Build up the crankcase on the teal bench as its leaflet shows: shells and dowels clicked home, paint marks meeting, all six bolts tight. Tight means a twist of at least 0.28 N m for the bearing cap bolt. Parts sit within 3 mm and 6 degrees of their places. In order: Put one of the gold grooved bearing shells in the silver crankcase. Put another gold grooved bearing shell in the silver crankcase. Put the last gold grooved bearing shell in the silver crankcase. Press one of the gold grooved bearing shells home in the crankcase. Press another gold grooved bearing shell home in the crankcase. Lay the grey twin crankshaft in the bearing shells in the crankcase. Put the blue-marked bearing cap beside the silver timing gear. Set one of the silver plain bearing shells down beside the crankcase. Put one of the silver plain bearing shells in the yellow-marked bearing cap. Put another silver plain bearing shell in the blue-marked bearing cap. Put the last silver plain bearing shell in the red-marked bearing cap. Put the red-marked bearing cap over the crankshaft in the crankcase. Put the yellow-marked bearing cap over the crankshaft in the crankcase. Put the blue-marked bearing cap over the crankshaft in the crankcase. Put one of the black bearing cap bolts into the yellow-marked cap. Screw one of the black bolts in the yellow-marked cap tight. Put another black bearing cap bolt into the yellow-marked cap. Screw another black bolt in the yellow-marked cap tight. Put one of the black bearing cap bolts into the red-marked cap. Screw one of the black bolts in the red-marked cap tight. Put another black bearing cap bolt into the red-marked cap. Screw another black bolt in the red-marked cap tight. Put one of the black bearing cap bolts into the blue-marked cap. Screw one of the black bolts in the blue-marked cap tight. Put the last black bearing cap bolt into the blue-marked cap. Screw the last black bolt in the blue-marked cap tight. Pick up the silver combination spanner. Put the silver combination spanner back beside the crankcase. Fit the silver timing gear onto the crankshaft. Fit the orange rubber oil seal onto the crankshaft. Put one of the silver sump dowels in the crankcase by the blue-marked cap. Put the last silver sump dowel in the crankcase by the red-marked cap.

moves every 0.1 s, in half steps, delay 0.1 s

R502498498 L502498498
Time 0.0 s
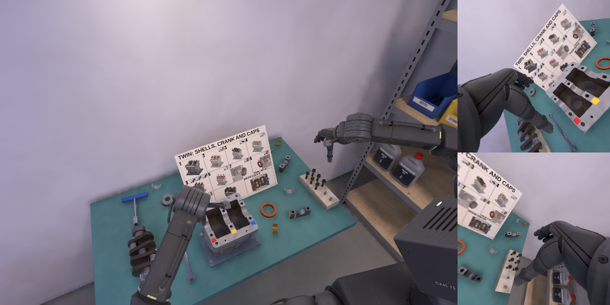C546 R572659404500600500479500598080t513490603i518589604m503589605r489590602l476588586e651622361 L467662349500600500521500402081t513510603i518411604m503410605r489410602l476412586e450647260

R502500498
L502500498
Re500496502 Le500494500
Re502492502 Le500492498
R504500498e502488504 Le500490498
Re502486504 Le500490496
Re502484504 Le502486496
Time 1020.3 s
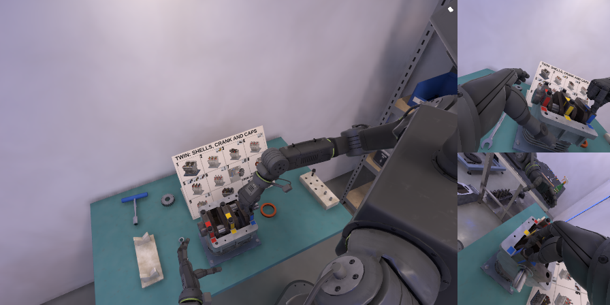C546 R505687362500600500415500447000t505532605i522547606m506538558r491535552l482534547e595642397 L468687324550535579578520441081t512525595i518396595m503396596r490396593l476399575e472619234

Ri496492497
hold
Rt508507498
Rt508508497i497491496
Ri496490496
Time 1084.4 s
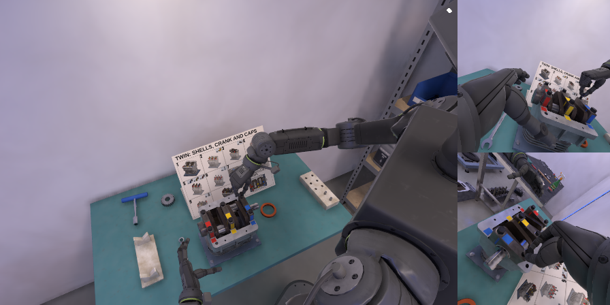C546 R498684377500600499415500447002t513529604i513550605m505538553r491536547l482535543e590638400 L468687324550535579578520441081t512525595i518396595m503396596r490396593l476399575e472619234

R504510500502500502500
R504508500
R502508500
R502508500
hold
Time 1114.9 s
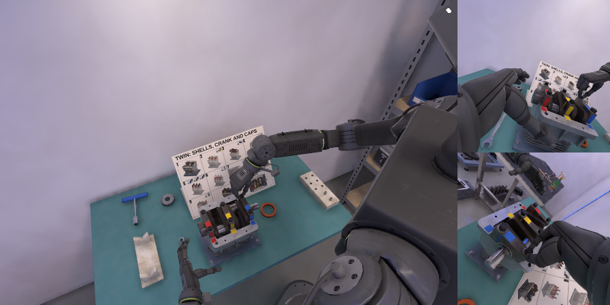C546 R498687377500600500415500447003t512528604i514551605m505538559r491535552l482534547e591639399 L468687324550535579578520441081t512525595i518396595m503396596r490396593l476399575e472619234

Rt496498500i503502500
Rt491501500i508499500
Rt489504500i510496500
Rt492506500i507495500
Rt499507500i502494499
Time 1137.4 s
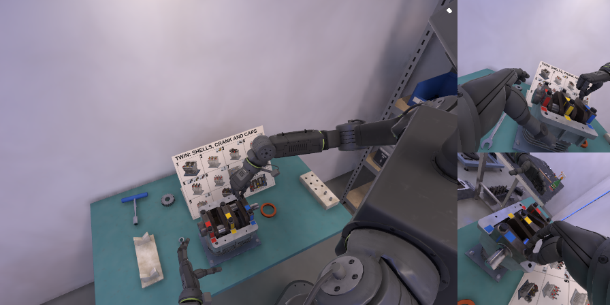C546 R498687377500600500415500447000t506532605i521549605m505538559r491535552l482534547e591639399 L468687324550535579578520441081t512525595i518396595m503396596r490396593l476399575e472619234

Rt508508497i496491496
Rt509509496i496491496
hold
Ri499490497
Rt503500500i499500500
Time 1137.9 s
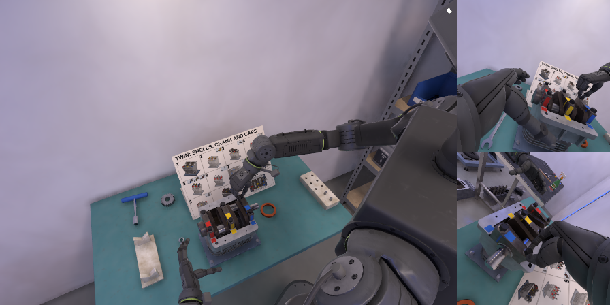C546 R498687377500600500415500447002t511529604i514550605m505538559r491535552l482534547e591639399 L468687324550535579578520441081t512525595i518396595m503396596r490396593l476399575e472619234

Rt502498500i499502500
Rt502496500i499504500
Rt500497500i500503500
Rt495499500i505502500
Rt490502500i509499500
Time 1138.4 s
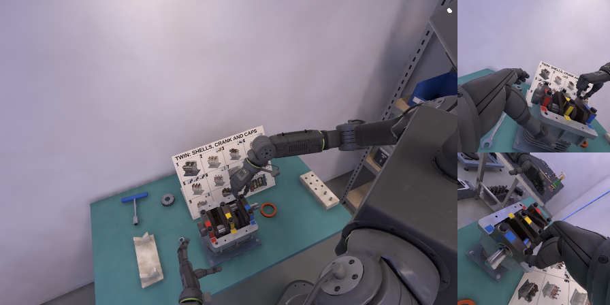C546 R499687377500600500415500447008t513525605i513554605m505538559r491535552l482534547e591639399 L468687324550535579578520441081t512525595i518396595m503396596r490396593l476399575e472619234

Rt489505500i510496500
Rt493506499i506494499
Rt500508499i500493498
Rt506510499i496491498
Rt509510498i495490497
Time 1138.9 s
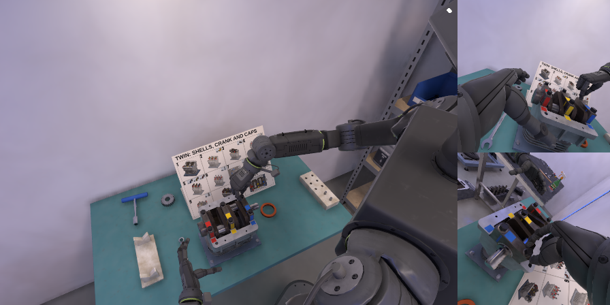C546 R498687377500600500415500447001t502530604i524550605m505538559r491535552l482534547e591639399 L468687324550535579578520441081t512525595i518396595m503396596r490396593l476399575e472619234

Rt509505500i496492498
hold
Rt508505499
hold
Ri497492497
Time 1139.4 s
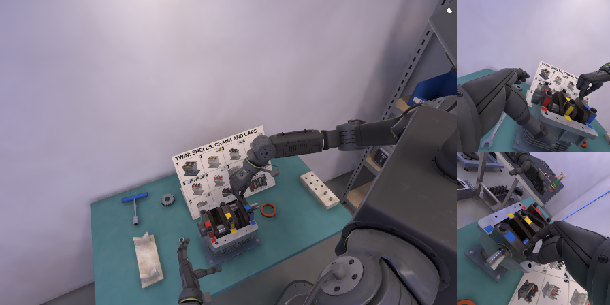C546 R498687377500600500415500447000t505532605i521549605m505538559r491535552l482534547e591639399 L468687324550535579578520441081t512525595i518396595m503396596r490396593l476399575e472619234

Rt507507499
hold
Rt508507498
R504500502
Rt505508498
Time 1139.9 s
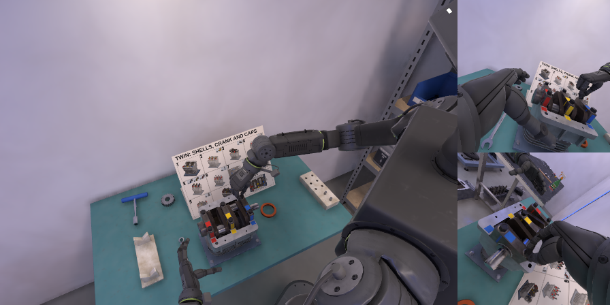C546 R498687377500600500415500447000t506531605i519549606m505538559r491535552l482534547e591639399 L468687324550535579578520441081t512525595i518396595m503396596r490396593l476399575e472619234

Rt501502499i501497498
Rt497497500i503502499
Rt498496500i502503499
Rt501495500i499503500
Rt505495500i495503500
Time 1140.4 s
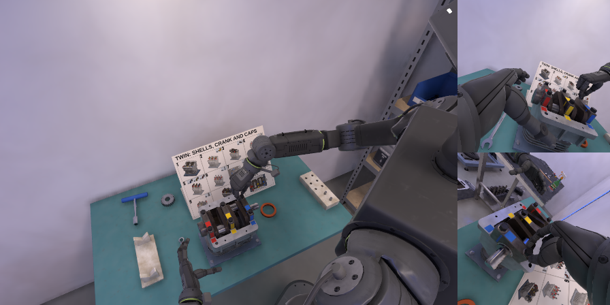C546 R499687377500600500415500447003t504529604i521551605m505538559r491535552l482534547e591639399 L468687324550535579578520441081t512525595i518396595m503396596r490396593l476399575e472619234

Rt507497500i493503500
Rt499500500i501500500
Rt499500500i501500500m500500501r500500501l500500501
Rt502499500i497500500m500499503r500500502l501499502
Rt505498500i495501501m500499504l501499502
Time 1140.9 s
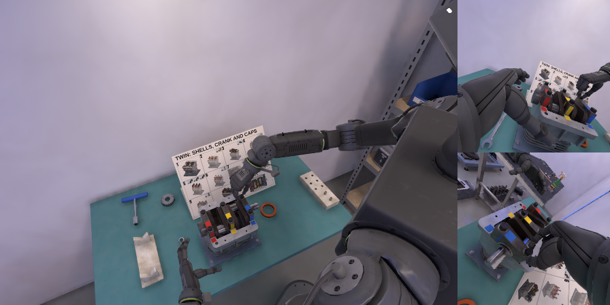C546 R499687377500600500415500447008t508525604i518554605m505538559r491535552l482534547e591639399 L468687324550535579578520441081t512525595i518396595m503396596r490396593l476399575e472619234

Rt504499500r500500502
Ri498500500m500500501l500500501
hold
Rr500499501
hold
Rt500503500i500497500
Rt500505500i500496500
Ri500496500
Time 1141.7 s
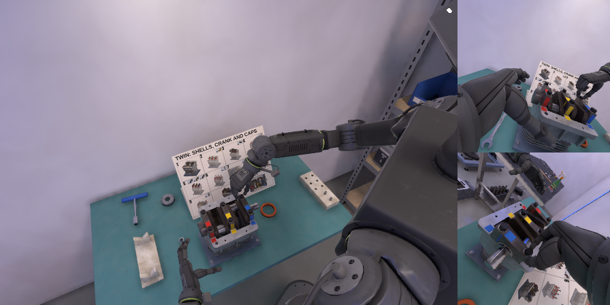C546 R498687377500600500415500447009t512524604i513555605m505537562r491534556l482533550e591639399 L468687324550535579578520441081t512525595i518396595m503396596r490396593l476399575e472619234

Rt500502500i500495500
Ri500499500
Rt501506498i501495498m500500499r500500499l500500499
Rt501510497i501491497m500500497r500500497l500500498
hold
Rm500500497l501500498
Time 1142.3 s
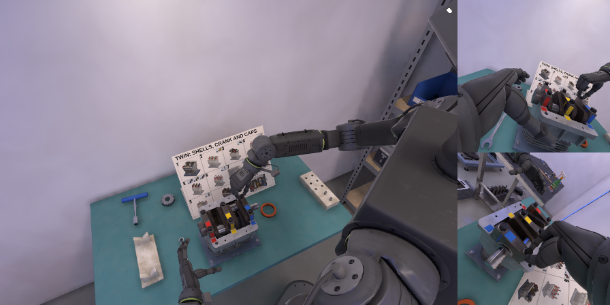C546 R498687377500600500415500447003t512528604i513551605m505537561r491534554l482533549e591639399 L468687324550535579578520441081t512525595i518396595m503396596r490396593l476399575e472619234

Rm500500497r500500498l501501498
Rr500500498
Rm500500497r500500498l500500498
hold
Rm500500497r500500498l500500498
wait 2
Rm500501498r500501498l500501499
hold
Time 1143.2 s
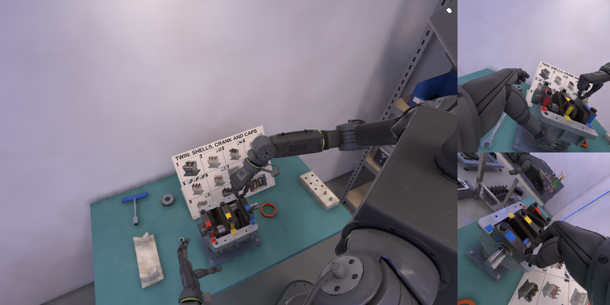C546 R498687377500600500415500447003t512528604i513550605m506538553r492534548l482534544e591639399 L468687324550535579578520441081t512525595i518396595m503396596r490396593l476399575e472619234

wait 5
Rt501508498m500500501r500500501
Rt500498500i500502500l500500501
Rt499495500i500505500m500500502r500499502l500500502
Rt496496500i503504500m500500502
Rt492499500i507501500m500500502r500500502l500499502
Rt490504500i510497500m500500502r500500502
Rt491506500i509495500
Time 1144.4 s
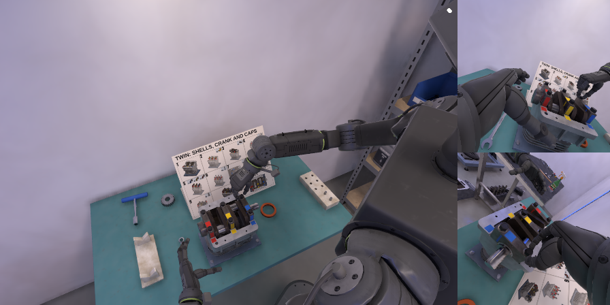C546 R499687377500600500415500447010t508524604i516554605m506538555r492534550l482534546e591639399 L468687324550535579578520441081t512525595i518396595m503396596r490396593l476399575e472619234

Rt497507500i503494500l501500501
Rt504509499i498491498m500500501r500500501
Rt509510498i495489497
Rt509506499
Ri496493498m500500501
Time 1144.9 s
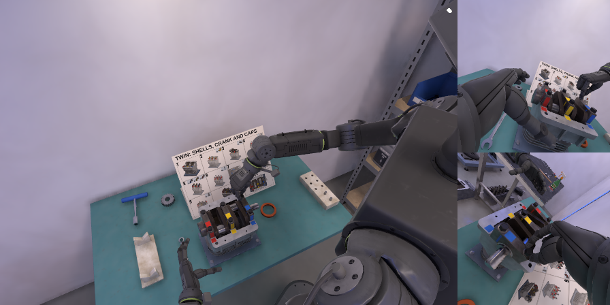C546 R498687377500600500415500447000t504533604i523547605m506538557r492534552l482534547e591639399 L468687324550535579578520441081t512525595i518396595m503396596r490396593l476399575e472619234

Rt507504499i495493497r500500501l500500501
Rt508505499
Rt509505498
Rt509506498i496492497
Rt509507497
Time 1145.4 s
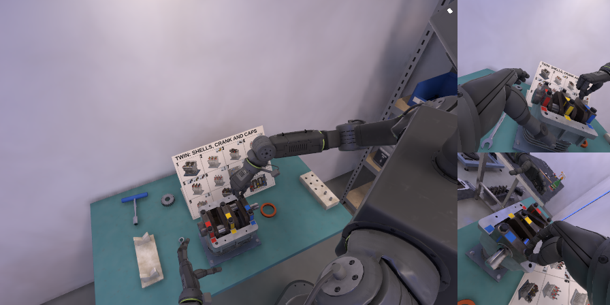C546 R498687377500600500415500447000t505532604i519548606m506538558r492534553l482534548e591639399 L468687324550535579578520441081t512525595i518396595m503396596r490396593l476399575e472619234

Rt510508497i497491496
hold
Rt506498501i497501500
Rt506496501i498503500
Rt504494501i499505500
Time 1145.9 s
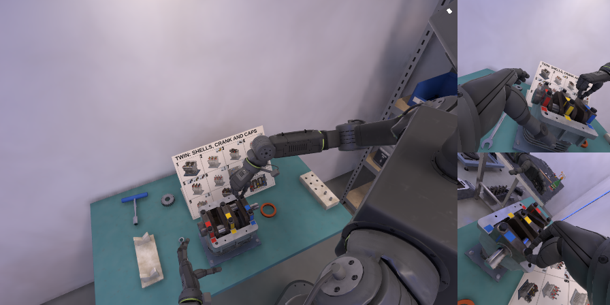C546 R498688378500600500415500447002t510529604i514550606m506538558r492534553l482534548e591639399 L468687324550535579578520441081t512525595i518396595m503396596r490396593l476399575e472619234

Rt500495500i501504500
Rt494498500i505501500
Rt489502500i509498500
Rt489506500i510495500
R502500500t494507499i506494499
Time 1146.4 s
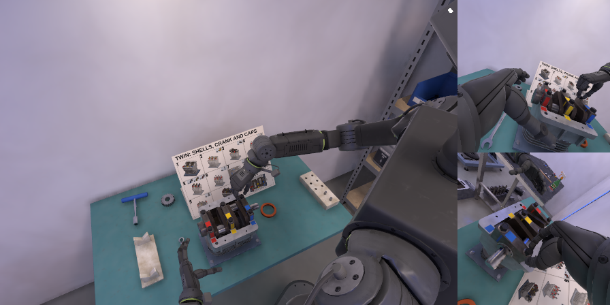C546 R499687377500600500415500447009t507524605i518554606m506538558r492534553l482534548e591639399 L468687324550535579578520441081t512525595i518396595m503396596r490396593l476399575e472619234

Rt501508499i500492499
Rt507510499i496490498
Rt509510499i495490497
Rt508505499i495492497
Rt508505499i496493497
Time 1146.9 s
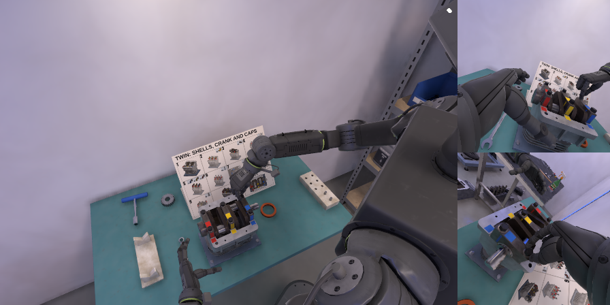C546 R498688377500600500415500447000t504532605i522547606m506538558r492534553l482534548e591640399 L468687324550535579578520441081t512525595i518396595m503396596r490396593l476399575e472619234

hold
Rt508506498i497493497
Rt508507498i496492497
Rt509507497
Rt509508497i497492496
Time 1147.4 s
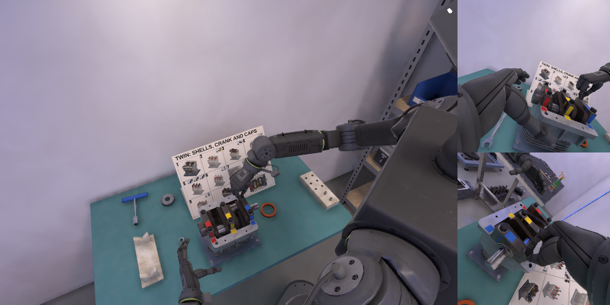C546 R498688377500600500415500447000t506530604i517549606m506538558r492534553l482534548e591640399 L468687324550535579578520441081t512525595i518396595m503396596r490396593l476399575e472619234

hold
hold
Rt506506498i499493497
Rt504499499i499499499
Rt503493500i500505500
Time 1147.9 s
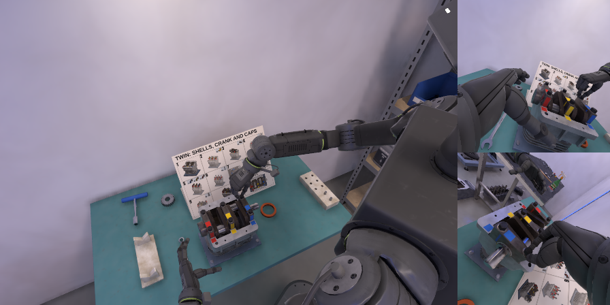C546 R498688378500600500415500447001t509530604i514550605m506538558r492534553l482534548e591639399 L468687324550535579578519441081t512525595i518396595m503396596r490396593l476399575e472619234

hold
hold
hold
hold
hold
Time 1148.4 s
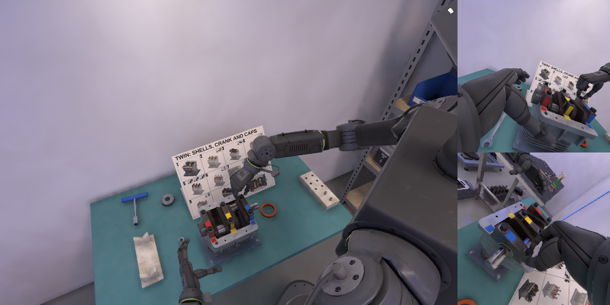C546 R499688377500600500415500447010t512523604i514555605m506538558r492534553l482534548e591640399 L469687324550535579578520441081t512525595i518396595m503396596r490396593l476399575e472619234

Rm500499502r500500501l500500501
Ri499501500m500499504r500500502
Rt500500501l500500501
Rl500499501
Rl500499501
hold
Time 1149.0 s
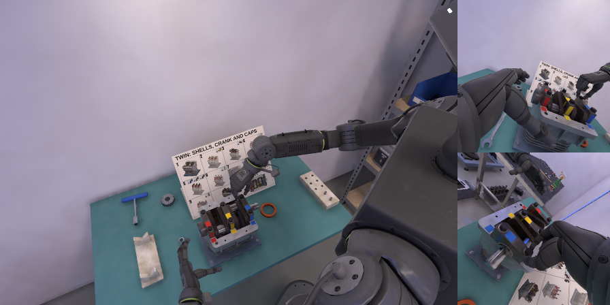C546 R499688377500600500415500447011t512523605i513556605m506537562r492534555l482533550e591640399 L468687324550535579578520441081t512525595i518396595m503396596r490396593l476399575e472619234

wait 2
Re498504494
Re499522476
R502498500e499538456
Re498550438
Re494552430
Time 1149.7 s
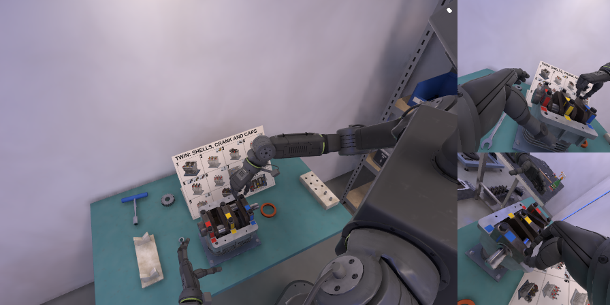C546 R498687377500600500415500447010t512523605i513556605m506537562r492534555l482533550e591642396 L468687324550535579578520441081t512525595i518396595m503396596r490396593l476399575e472619234

R504492500e492542438
R504474500
R512454506502504500500
R527440517504510502500
R547444531508520506500
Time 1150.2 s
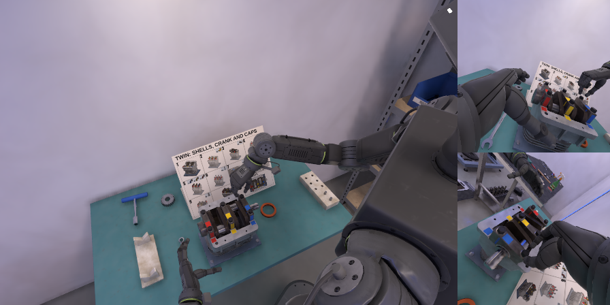C546 R499683378500600500415500448010t512523605i513556605m506537562r492534555l482533550e591649387 L468687324550535579578520441081t512525595i518396595m503396596r490396593l476399575e472619234

R569466544512528510500e582504506
R588488551512532514500
R598502557514532516500
R606506555514528516500
R608506553514524516500
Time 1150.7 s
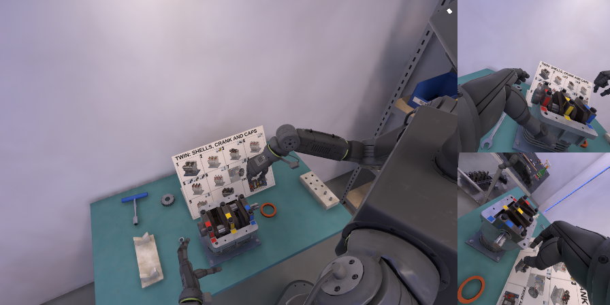C546 R512678386493599508407497464010t512523605i513556605m506537562r492534555l482533550e608649388 L468687324551535579578520441081t512525595i518396595m503396596r490396593l476399575e472619234

R611506547512518516500
R613504541510514516500
R615504537508508514500e632438486
R617506531504504514500
R619508526502500512500
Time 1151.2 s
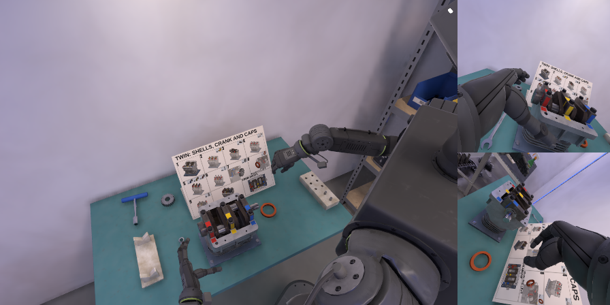C546 R536679397483597518404487476010t512523605i513556605m506537562r492534555l482533550e636641386 L469687324551535579578520441081t512525595i518396595m503396596r490396593l476399575e472619234

R621510520500496512500
R619510516496494510500
R612510511494490508500e563344548
R606510509492490504500e541360541
R606512507490488500500e546426485
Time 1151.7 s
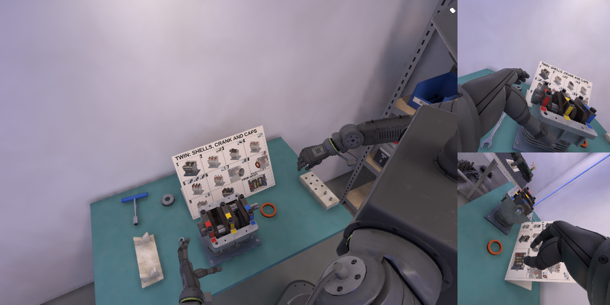C546 R560680401474595515406479472010t512523605i513556605m506537562r492534555l482533550e658616389 L469687324550535579578520441081t512525595i518396595m503396596r490396593l476399575e472619234

R610512505486488498500e554498416
R616508499482484501500e554544374
R620504492478484501500e538556371
R610504491478484499500e521552393
R596504491478486495500e508542422
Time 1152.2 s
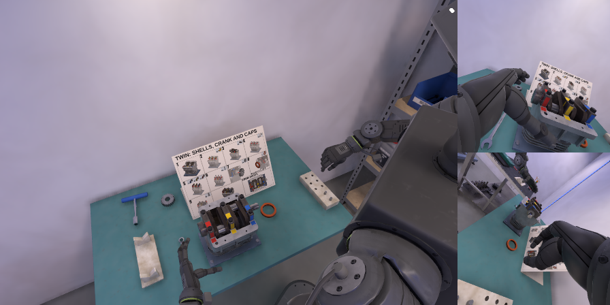C546 R583682401474596502409476465010t512523605i513556605m506537562r492534555l482533550e668613375 L469687324550535579578520441081t512525595i518396595m503396596r490396593l476399575e472619234

R572504492482488495500e501530450
R552504494486492496500
R532502495
R516502498494496498500
R508500498498498498500
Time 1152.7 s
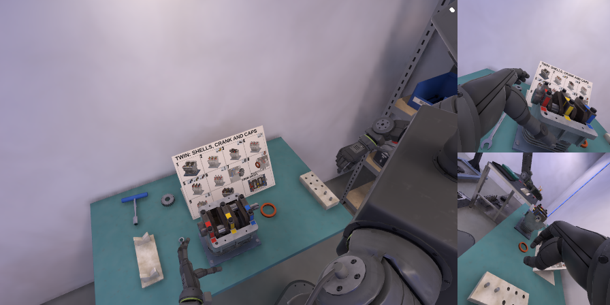C546 R595683399476597491411474462010t512523605i513556605m506537562r492534555l482533550e669618363 L469687325550536579578520441081t512525595i518396595m503396596r490396593l476399575e472619234

hold
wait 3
R500500498
R500502498
hold
hold
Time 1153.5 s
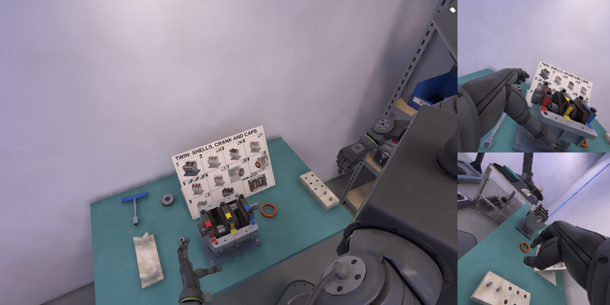C546 R595683399477597490411475462010t512523605i513556605m506537562r492534555l482533550e669618364 L469687324550536579578520441081t512525595i518396595m503396596r490396593l476399575e472619234

R500500498
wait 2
B502502499
B507508497
B515517493
B523526489
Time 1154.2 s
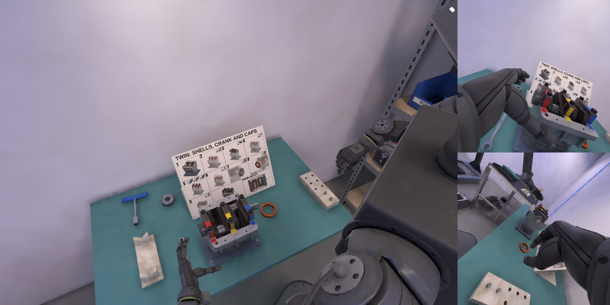C546 R594683399476597490411474462010t512523605i513556605m506537562r492534555l482533550e667618363 L467686325551536578578520440081t512525595i518396595m503396596r490396593l476399575e470619234

B530534486
B536540483
B540544481
B543547480
B544548480
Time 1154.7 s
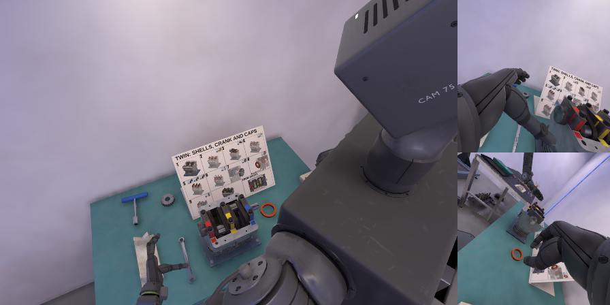C546 R572683394476597492409475468010t512523605i513556605m506537562r492534555l482533550e646618355 L441687328556535575574520436081t512525595i518396595m503396596r490396593l476399575e442619237

B543548480
B541546480
B538542482
B533536485
B526529488
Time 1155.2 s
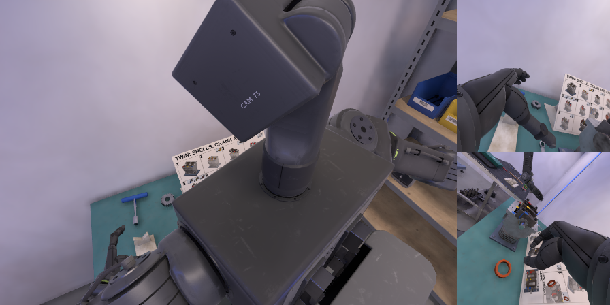C546 R546683391476597493407475474010t512523605i513556605m506537562r492534555l482533550e617618347 L410687335561535571569519431081t512525595i518396595m503396596r490396593l476399575e405619244

B519521491
B511512495
hold
hold
hold
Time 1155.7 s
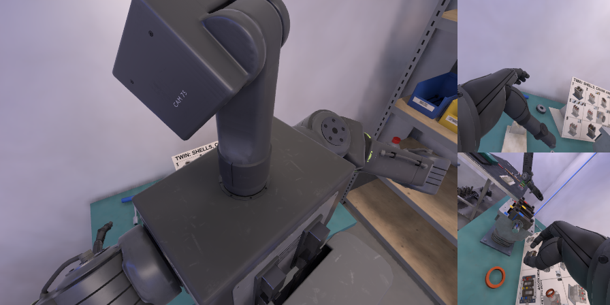C546 R538683391476597494406475476010t512523605i513556605m506537562r492534555l482533550e605618344 L401687338562535570568520429081t512525595i518396595m503396596r490396593l476399575e391619247

hold
hold
hold
hold
hold
